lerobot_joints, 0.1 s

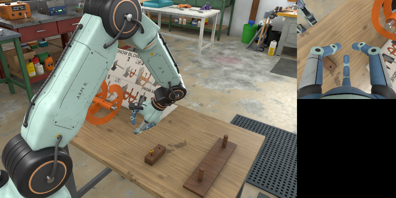R joints 3 23 112 39 56 -63, 390 104 125, -17 52 -84, 87 48 12, 33, tips 0 -25 146, 21 13 146, -21 12 146. Torso joints 255. Base. Camera -154 -451 694, 64 59 -49, 68 -73 2
{"j1.pos": 3.3, "j2.pos": 23.4, "j3.pos": 112.4, "j4.pos": 38.7, "j5.pos": 55.5, "j6.pos": -62.5, "grip.pos": 23, "thumb_x.pos": 0.0, "thumb_y.pos": -24.7, "thumb_z.pos": 146.3, "index_x.pos": 21.3, "index_y.pos": 12.6, "index_z.pos": 146.4, "middle_x.pos": -21.3, "middle_y.pos": 12.1, "middle_z.pos": 146.2, "t1.pos": 255.0, "forward.pos": 0.0, "left.pos": 0.0, "turn_left.pos": 0.0}

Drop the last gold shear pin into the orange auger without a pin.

{"j1.pos": 1.6, "j2.pos": 20.2, "j3.pos": 114.2, "j4.pos": 29.1, "j5.pos": 49.7, "j6.pos": -57.4, "grip.pos": 24, "thumb_x.pos": 0.0, "thumb_y.pos": -25.7, "thumb_z.pos": 146.3, "index_x.pos": 21.6, "index_y.pos": 12.4, "index_z.pos": 146.0, "middle_x.pos": -21.6, "middle_y.pos": 12.3, "middle_z.pos": 146.3, "t1.pos": 255.0, "forward.pos": 0.0, "left.pos": -0.2, "turn_left.pos": 0.0}
